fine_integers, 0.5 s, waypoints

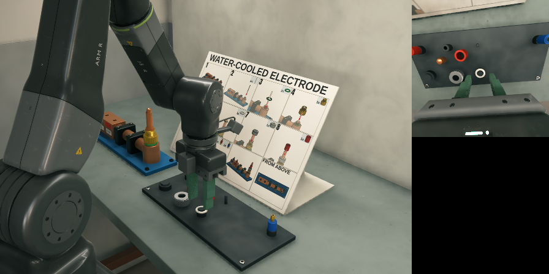R 412 8 55, -1 0 -100, -16 -99 0, 42. Base. Camera -155 -508 555, 68 60 -42, 66 -75 0
41228,800,5487,31293,-2572,-87,4155,0,0,0

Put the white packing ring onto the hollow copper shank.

41661,740,3126,31291,-2579,-79,4155,0,4,1
